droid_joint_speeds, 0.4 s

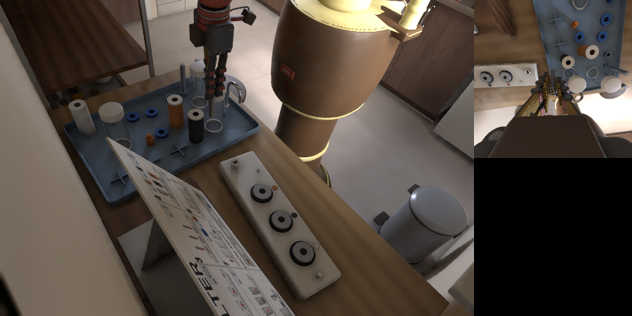R joints -8 13 36 98 -1 33 16, 533 67 236, -1 -1 -100, -12 -99 1, 14. Torso joints 375. Base. Camera 873 583 720, -42 -48 -77, -81 58 8

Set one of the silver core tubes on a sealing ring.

[-0.45, 0.17, -0.02, -0.17, 0.01, 0.03, 0.45, 0.94, 0.000, 0.000, 0.000, 0.000]
